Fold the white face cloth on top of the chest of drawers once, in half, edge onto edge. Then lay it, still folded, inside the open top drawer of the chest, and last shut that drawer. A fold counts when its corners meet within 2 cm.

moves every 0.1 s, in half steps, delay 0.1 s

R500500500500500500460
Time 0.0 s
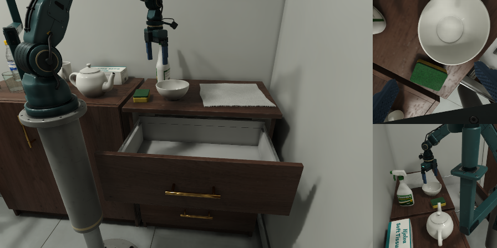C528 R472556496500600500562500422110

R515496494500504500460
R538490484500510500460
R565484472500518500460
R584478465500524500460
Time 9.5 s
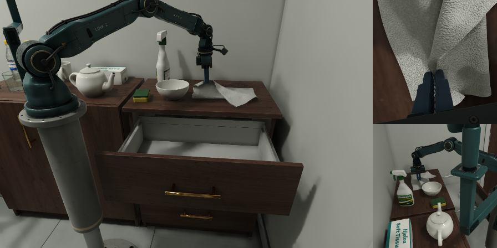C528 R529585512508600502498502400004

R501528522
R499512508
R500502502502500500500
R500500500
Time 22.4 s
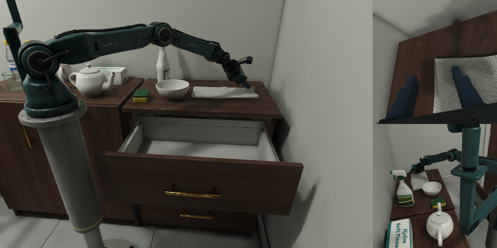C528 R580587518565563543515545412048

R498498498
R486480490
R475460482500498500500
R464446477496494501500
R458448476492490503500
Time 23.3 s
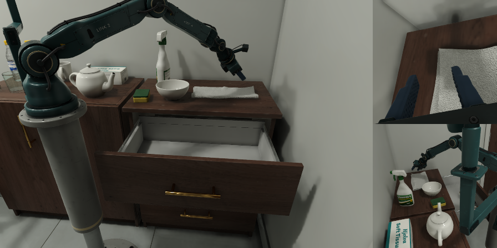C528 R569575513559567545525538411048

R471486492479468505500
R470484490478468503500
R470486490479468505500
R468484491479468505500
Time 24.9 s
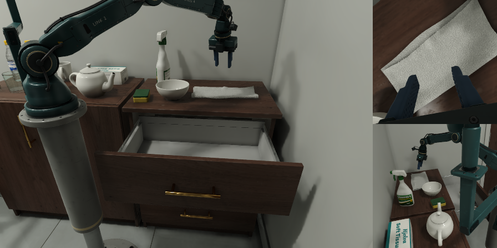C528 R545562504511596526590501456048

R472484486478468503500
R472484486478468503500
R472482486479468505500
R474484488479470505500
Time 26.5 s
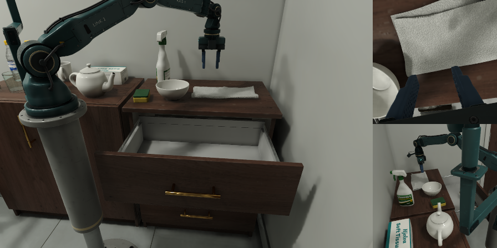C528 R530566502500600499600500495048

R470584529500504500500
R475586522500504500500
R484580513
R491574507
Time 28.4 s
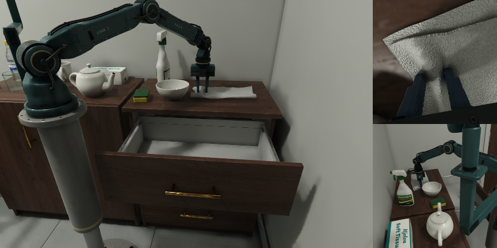C528 R523595509500600500600500492029

R500508498498500502490
R498510498498500502490
R498510498500500500490
R498508498500500500490
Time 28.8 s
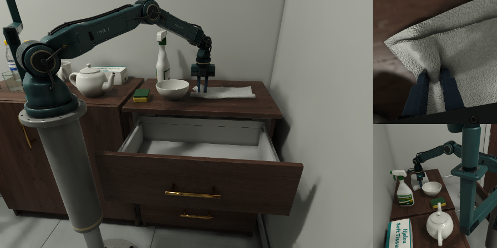C528 R523595509500600499600500492020

hold
R500510498498500500494
R500510498498500500494
R498510498500500500494
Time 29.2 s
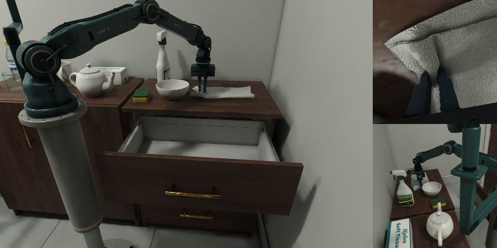C528 R523595509500600499600500492012

hold
R500510498500500500495
R500510498498500502495
R500510498498502502495
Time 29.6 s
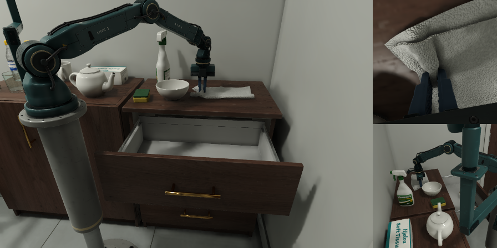C528 R523595509500600500600500492010

hold
hold
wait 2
R503484495502500498500
R511454490503500493500
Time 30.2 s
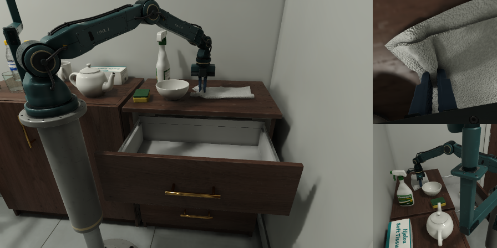C528 R523595509500600500600500492009

R521420489507500491500
R524400488509500491500
R526390484509500491500
R527388478505500491500
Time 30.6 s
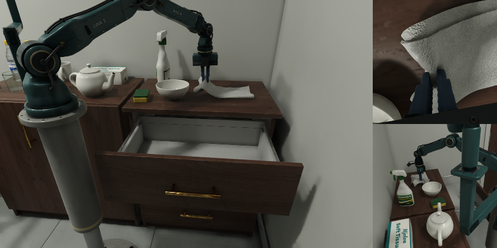C528 R527579507506600505600495492008

R528390471503500493500
R530394469
R531394465
R531396463
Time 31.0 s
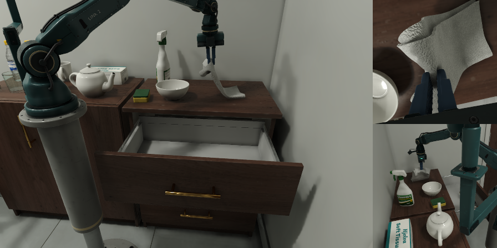C528 R533557501509599507599491491008

R530400457500502498500
R529412449
R530424435498502498500
R532442420
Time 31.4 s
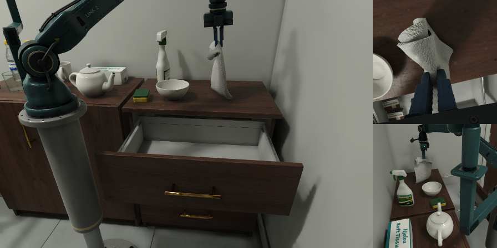C528 R539538492510599507599491491008

R532458406498502500500
R533470398498502498500
R532480394498502498500
R532486394496502501500
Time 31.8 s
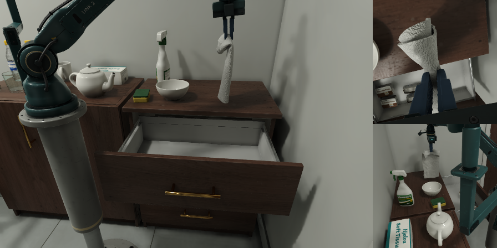C528 R545530473511599505599490490008

R533502398496502503500
R533518400497502505500
R534538406495500509500
R533554412494500511500
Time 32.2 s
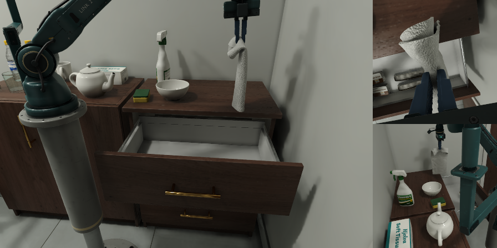C528 R551531452508600503599492489008

R531570426496500511500
R527580439497500509500
R524592460497500505500
R521600477
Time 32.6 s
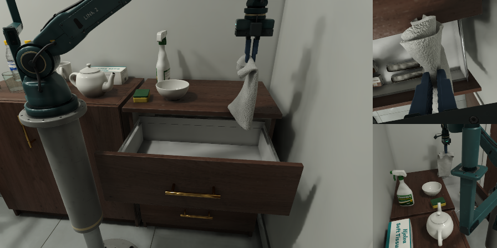C528 R557546438501600500599499490008

R519608491
R517610495500502502500
R514598498
R512578498500500500500
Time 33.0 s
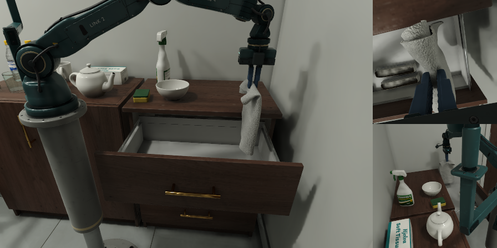C528 R561567436500600499599500489008

R506546499
R502518500
hold
hold
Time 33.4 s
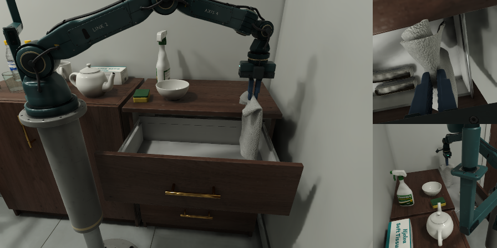C528 R562575435500600499599500489008

hold
hold
hold
hold
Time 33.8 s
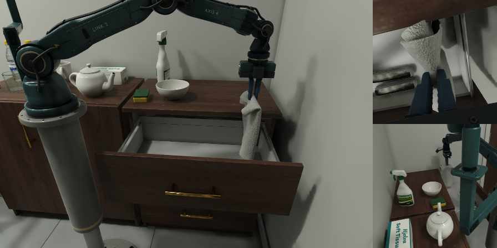C528 R562575435500600499599500489008

hold
hold
hold
hold
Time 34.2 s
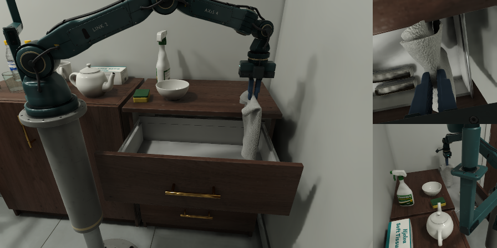C528 R562575435500600499599500489008

hold
R485522506501500506500
R467544511502500512500
R448566516502500514500
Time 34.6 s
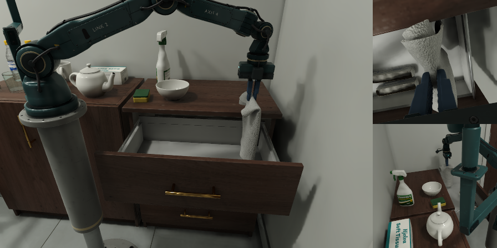C528 R561578436498600500599502490008

R438574516502500512500
R427574515503500508500
R423568512504500501500
R419564510504500497500
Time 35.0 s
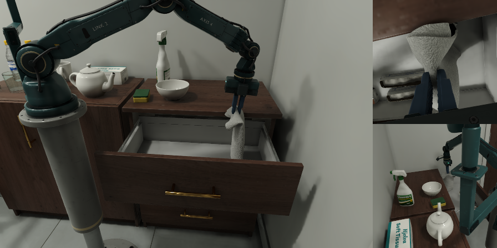C528 R548592439492600502599509490008

R417566511501500496500
R419566510501502496500
R417566511503500495500
R417568511504500497500
